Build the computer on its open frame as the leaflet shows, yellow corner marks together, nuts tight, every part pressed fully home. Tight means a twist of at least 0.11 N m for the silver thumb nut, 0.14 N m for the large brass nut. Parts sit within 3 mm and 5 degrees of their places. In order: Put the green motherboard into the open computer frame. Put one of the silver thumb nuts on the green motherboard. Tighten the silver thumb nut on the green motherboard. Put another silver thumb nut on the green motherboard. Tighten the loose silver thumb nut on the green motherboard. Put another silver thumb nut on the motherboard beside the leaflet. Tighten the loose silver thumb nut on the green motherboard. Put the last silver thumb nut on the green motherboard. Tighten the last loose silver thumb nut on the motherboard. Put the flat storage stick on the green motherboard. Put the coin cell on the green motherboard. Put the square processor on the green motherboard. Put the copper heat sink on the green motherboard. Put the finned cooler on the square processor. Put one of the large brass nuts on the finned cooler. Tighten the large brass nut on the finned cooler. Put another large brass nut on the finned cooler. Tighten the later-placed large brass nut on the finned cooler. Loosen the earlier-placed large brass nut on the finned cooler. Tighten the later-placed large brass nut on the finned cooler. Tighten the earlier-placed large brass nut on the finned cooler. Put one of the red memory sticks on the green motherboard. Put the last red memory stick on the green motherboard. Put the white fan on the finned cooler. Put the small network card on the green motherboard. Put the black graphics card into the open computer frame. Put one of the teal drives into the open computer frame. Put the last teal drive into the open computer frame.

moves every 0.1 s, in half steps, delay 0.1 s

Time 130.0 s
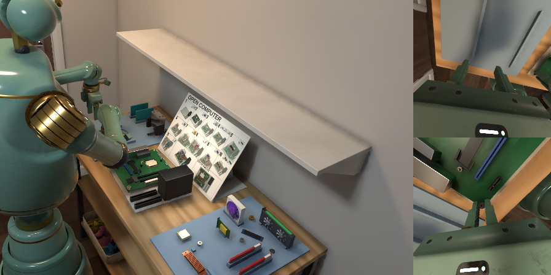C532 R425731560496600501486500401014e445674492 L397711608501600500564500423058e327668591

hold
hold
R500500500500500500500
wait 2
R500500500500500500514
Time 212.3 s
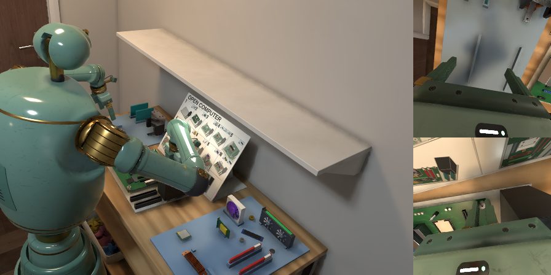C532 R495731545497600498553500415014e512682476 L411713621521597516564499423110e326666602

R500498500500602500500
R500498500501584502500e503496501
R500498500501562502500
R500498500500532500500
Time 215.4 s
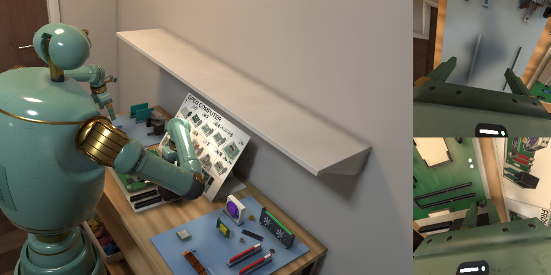C532 R495730546502600497577500564022e509686475 L411713620521597516564499423110e326666602

R499500498501392497500
R497500499500392500500
R498500501500394500500e488512503
R500500500500394500500
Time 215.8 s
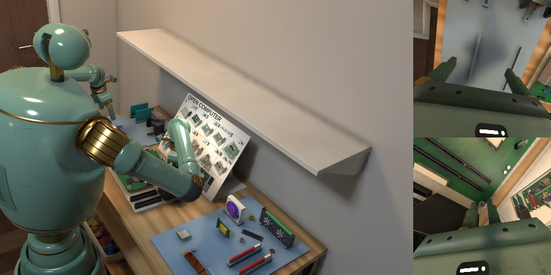C532 R495730547503600500506500600022e508688475 L411713620521596516564499423110e326666602

R499500498499394498500e487514501
R499498498499394498500
R500498500500392500500
R500500500500392500500e487514499
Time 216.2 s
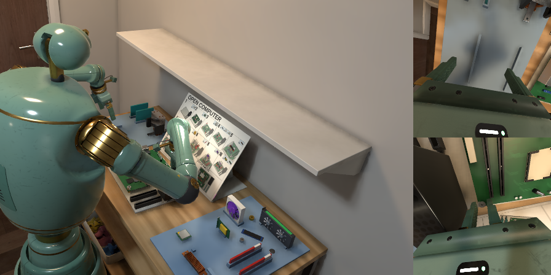C532 R494730547503600502431500573022e505690476 L411713620521597516564499423110e326666602

R500500500502394499500
R500500500502394499500
R499500498500394500500e488512503
R499498498500394500500
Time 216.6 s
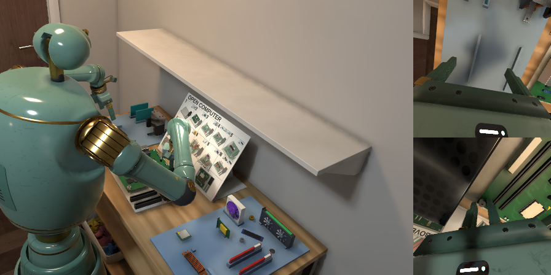C532 R493730546500600504400500499022e503693476 L411713620521596516564499423110e326666602

R500498500500406500500
R500498500499426498500e488510503
R500502500499454498500
R497508499500480500500
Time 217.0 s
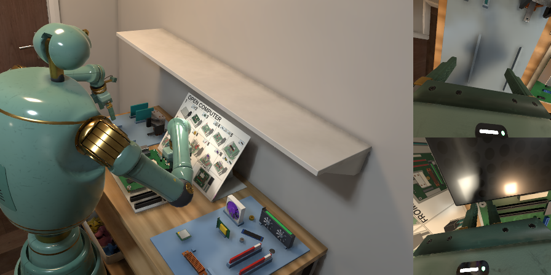C532 R493730545498600503424500435022e500695476 L411713620521597516564499423110e326666602

R499508498
hold
hold
R500498500500502500478
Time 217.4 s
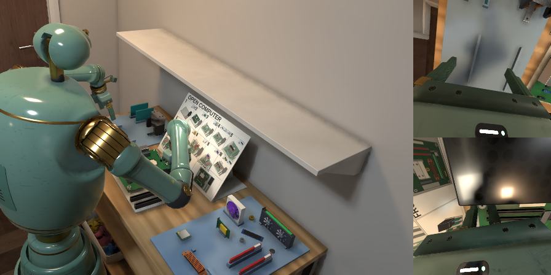C532 R493731545498600503430500429022e499697476 L411713620521597516564499423110e326666602

hold
hold
hold
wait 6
R500500500502522499500
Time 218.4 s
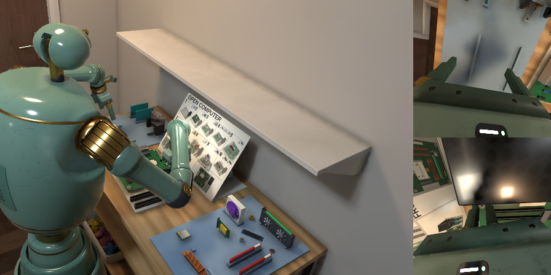C532 R493731545497600503429500429015e499696476 L411713620521596516564499423110e326666602

R500500500502548499500
R500500500500576500500
R502498499500596500500e508492499
R500498500500604500500
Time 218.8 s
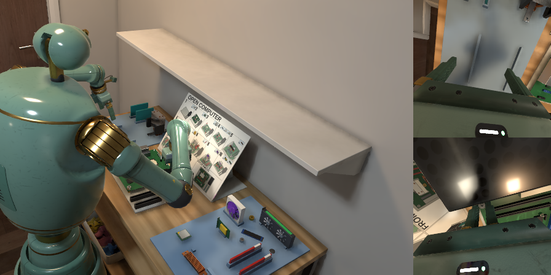C532 R493731546499600504410501457015e500695476 L411713620521596516564499423110e326666602

R500498500500606500500
R500498500500608500500e511490500
R500498500500608500500
R500498500500606500500
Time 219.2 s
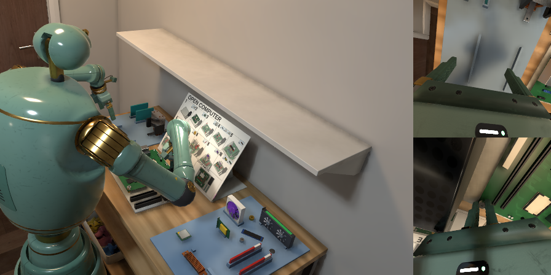C532 R493731546502600504407500536015e502693476 L411713620521596516564499423110e326666602

R500498500500606500500e508492499
R500498500501606502500
R500498500501608502500
R500498500500608500500e508490499
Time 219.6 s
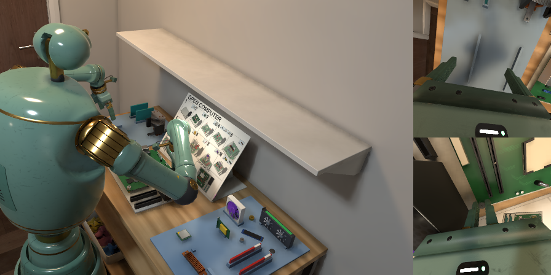C532 R494731547503600501462500592015e505691475 L411713620521597516564499423110e326666602

R500498500500606500500
R500498500500606500500
R500496500500608500500e509492501
R500496500500608500500
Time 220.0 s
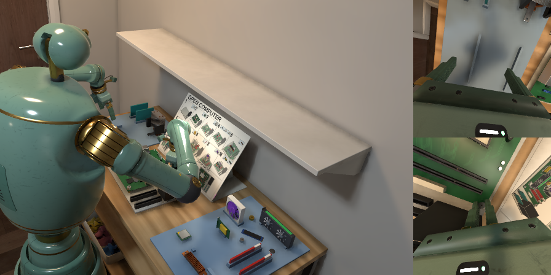C532 R495731546503600499541500591014e507688475 L411713620521596516564499423110e326666602

R498496501500608500500
R500496500502608499500e506490500
R500496500503608501500
R500496500501608502500
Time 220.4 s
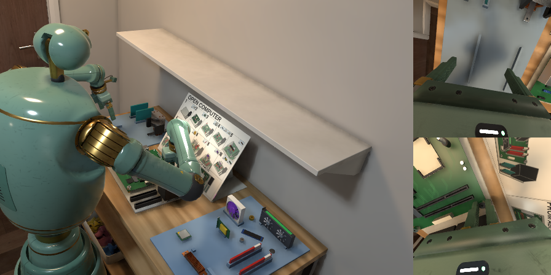C532 R495731546501600497595500532016e508687475 L411713620521596516564499423110e326666602

R500496500500608500500e507490501
R499496498500608500500
R499494498501608502500
R500496500501608502500e507490501
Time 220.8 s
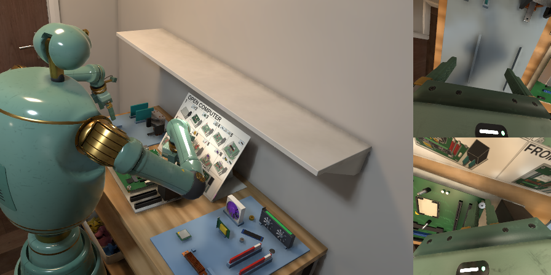C532 R495731545499600497588500453016e510684475 L411713621521597516564499423110e326666602

R500496500500608500500
R499496498500606500500
R499496498500604500500e504492500
R500498500500586500500
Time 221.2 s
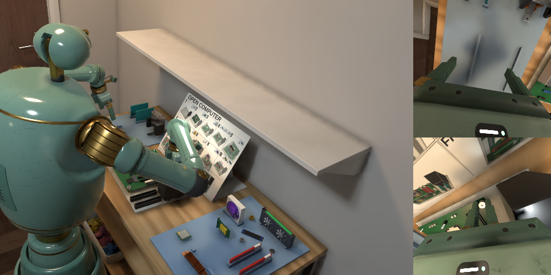C532 R494730544497600500526501404016e512682475 L411713620521597516564499423110e326666602

R500498500500562500500
R498498501501532502500
hold
R500498500502504499500
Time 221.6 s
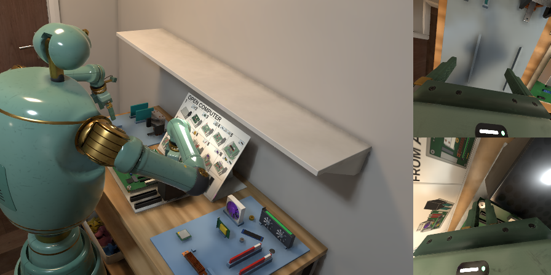C532 R494730545496600501479500402014e512681476 L411713620521596516564499423110e326666602

hold
hold
R500496500500500500514
R500494500500500500511
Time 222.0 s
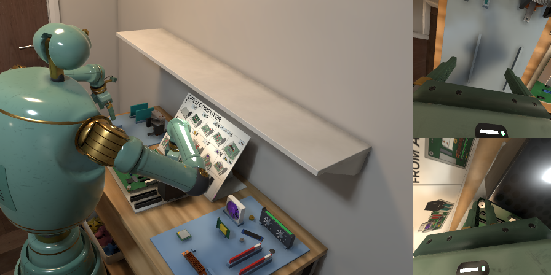C532 R494730545497600501478501403014e512681475 L411713620521597516564499423110e326666602

R500484500
R499476498500498500500
R499468498500486500500
R497464499500474500500
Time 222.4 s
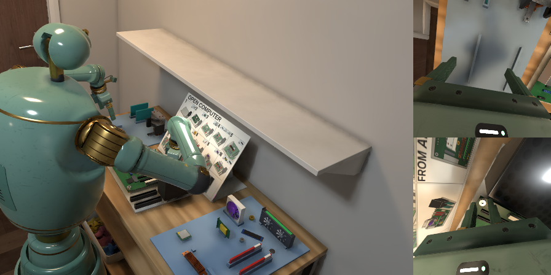C532 R494727545497600501478501402025e513679476 L411713620521596516564499423110e326666602

R498462501500468500500
R500464500498466501500
R500462500498466501500
R499462503500468500500e506486509
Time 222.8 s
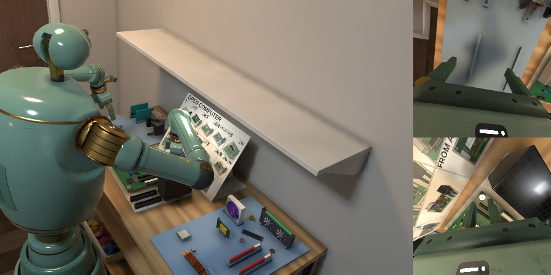C532 R494719545496600500501500400025e516675477 L411713620521596516564499423110e326666602

R499460503500468500500
R500462500500468500500
R506472487500466500500
R514482475500466500500
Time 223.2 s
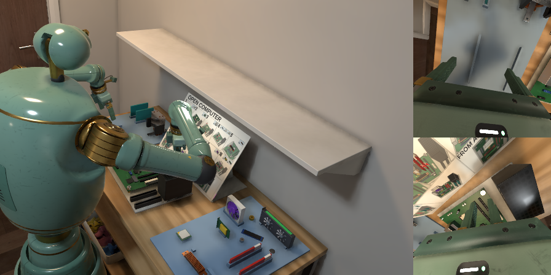C532 R494711545496600500526501403025e517671479 L411713620521597516564499423110e326666602

R519486467498466501500
R518488465498466501500e507502469
R517488467500468500500
R518488469500468500500
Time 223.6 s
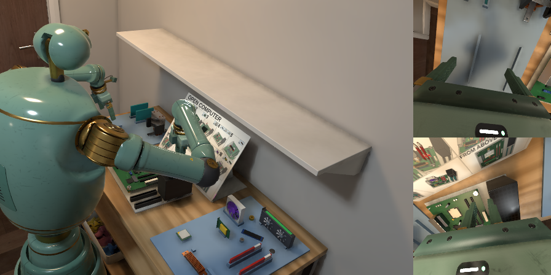C532 R498707539496600498550500414025e519670473 L411713620521596516564499423110e326666602

R520492468500466500500
R520498468499466498500
R520502468499466498500
R520502468498466501500e496512469
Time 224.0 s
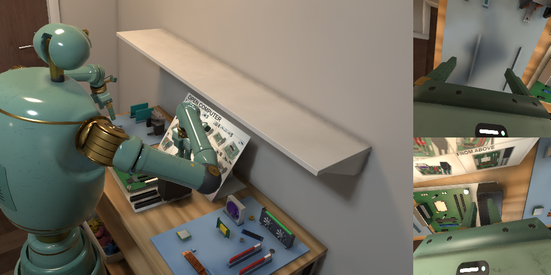C532 R503706532497600498571501429025e520670465 L411713620521596516564499423110e326666602

R522500468498466501500
R522500468500466500500
R522502468500466500500
R521502466500468500500
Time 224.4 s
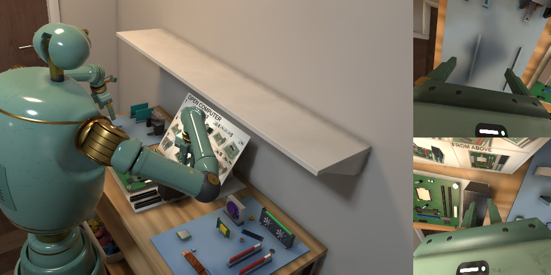C532 R508706525498600497587501450025e520672458 L411713620521596516564499423110e326666602

R521502466500468500500
R521500466499466498500e494508468
R523500465499466498500
R521502466500466500500
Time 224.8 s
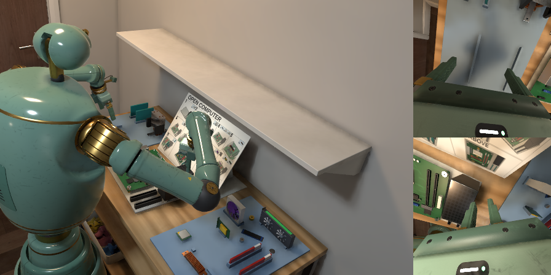C532 R513707518499600497597500474025e519673450 L411713620521596516564499423110e326666602

R522502468498466501500
R522502468498466501500e499490466
R523504467500466500500
R524504469499466498500
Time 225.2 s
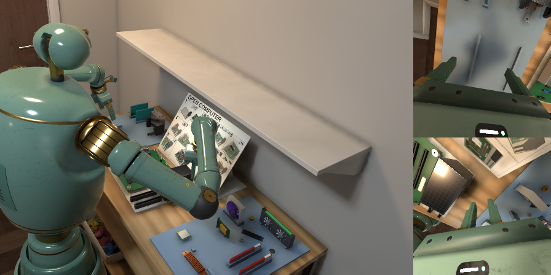C532 R518707511499600496600501501025e518673442 L411713620521597516564499423110e326666602

R525504471499466498500
R527504470500466500500
R527506470500464500500
R527506470500464500500e486514480
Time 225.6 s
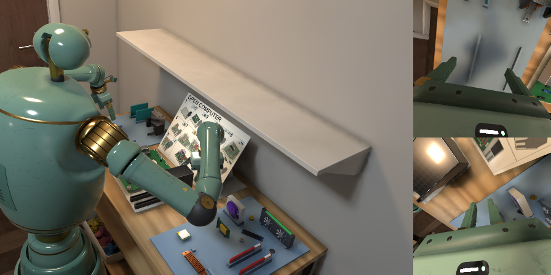C532 R524708505500600497596500527025e516674436 L411713620521596516564499423110e326666602

R527506470500466500500
R525508471499466498500e489504478
R525508471499464498500
R527506470500464500500e494498479
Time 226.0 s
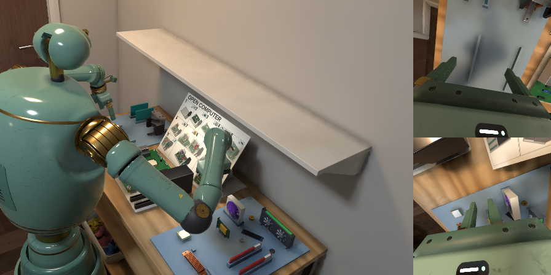C532 R530710499501600497586500552025e513676431 L411713620521596516564499423110e326666602

R527506470500466500500
R527506470499466498500
R527504470499464498500
R524504469500464500500
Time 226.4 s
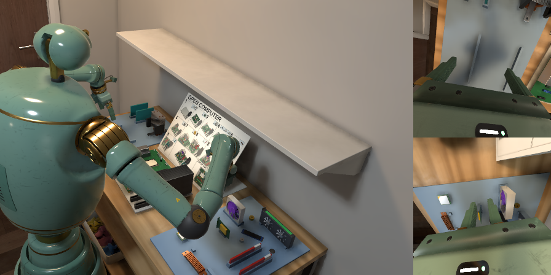C532 R536711493502600498569500573025e511676426 L411713620521597516564499423110e326666602

R527504470500466500500e491498484
R528506472500466500500
R528506472499464498500
R527506470499464498500
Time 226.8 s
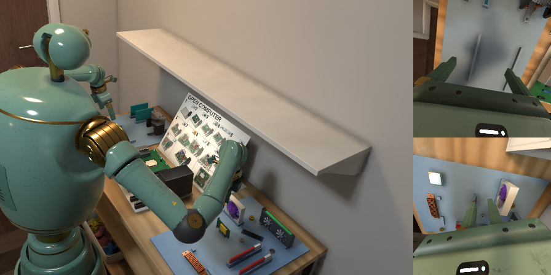C532 R541712486502600499547500588025e509677423 L411713620521596516564499423110e326666602

R527504470500466500500e496498489
R527506470500466500500
R528506472499464498500
R526506473499464498500e495506498
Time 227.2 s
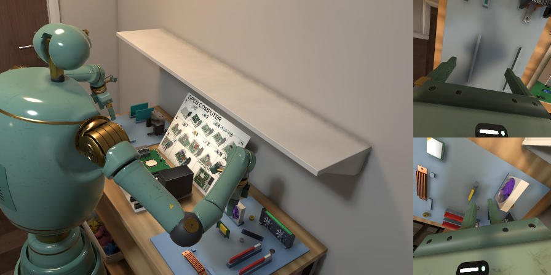C532 R547714480503600499521500598025e507678421 L411713620521597516564499423110e326666602

R526504473500464500500e497496493
R526506473500466500500
R521516477499466498500
R519526484499468498500e491522510
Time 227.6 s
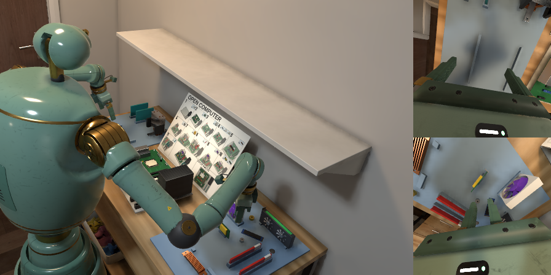C532 R553715474503600500494500600025e506679421 L411713620521596516564499423110e326666602

R518528486500468500500e495514509
R519528488500466500500
R519530488499468498500
R515532490499470498500
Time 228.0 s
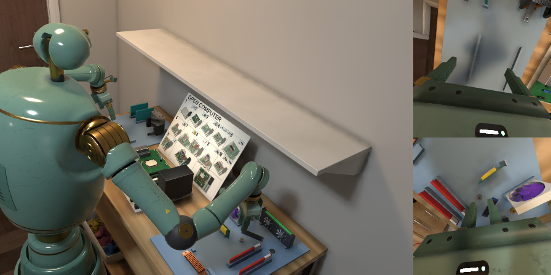C532 R557721471503600501469500595025e505684423 L411713620521596516564499423110e326666602

R510542494499482498500
R505552496
R500536500
R498510501500500500500
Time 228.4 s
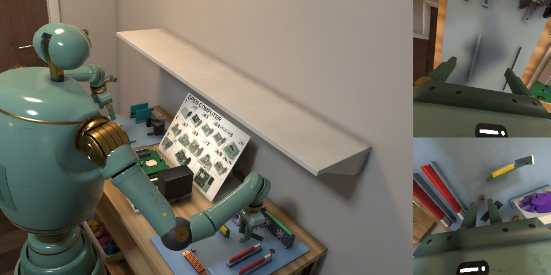C532 R559731470503600501456500590025e501690428 L411713620521596516564499423110e326666602

hold
hold
R500500500
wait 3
R496506500
R493512499501500497500
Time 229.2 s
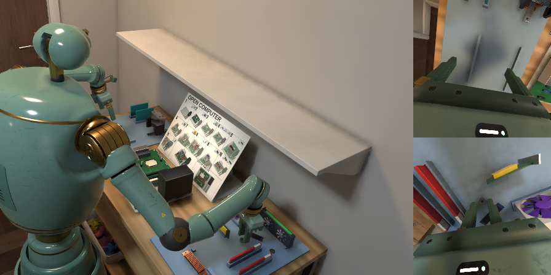C532 R559733470503600501456500590025e501691428 L411713620521596516564499423110e326666602

R495514498
R497514497
hold
hold
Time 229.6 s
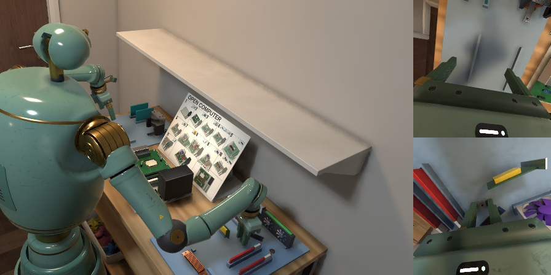C532 R558736469504600502456500590025e499693428 L411713620521596516564499423110e326666602

R500500500
hold
R500500500500500500475
hold
hold
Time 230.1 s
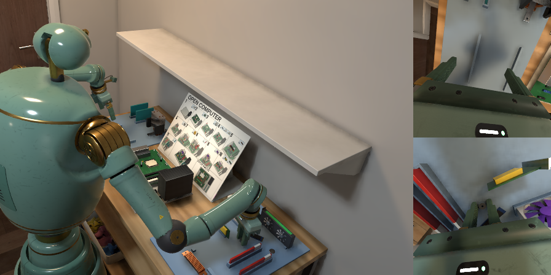C532 R558736469504600502456500590015e499693428 L411713620521596516564499423110e326666602

hold
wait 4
R497468499e507490495
R494440502500498500500
R485434510501492502500
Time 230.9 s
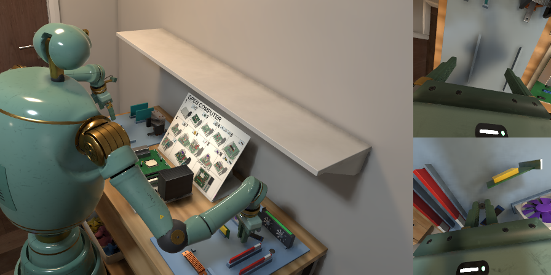C532 R558731470504600502456500590015e499692428 L411713620521596516564499423110e326666602

R475440519499484503500
R473442524499480503500
R470444527501480502500
R458456545501478502500e520472496
